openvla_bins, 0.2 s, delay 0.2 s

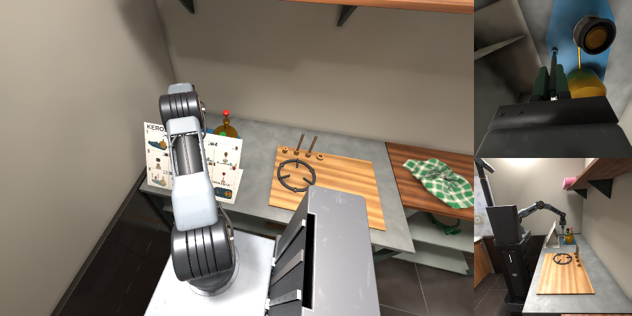R -227 -146 952, -13 58 80, 31 -75 59, 12. Base. Head -75 52. Camera 836, 0 -61 -79

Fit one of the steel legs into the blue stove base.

130 129 129 128 128 128 23 128 128 128 128 128
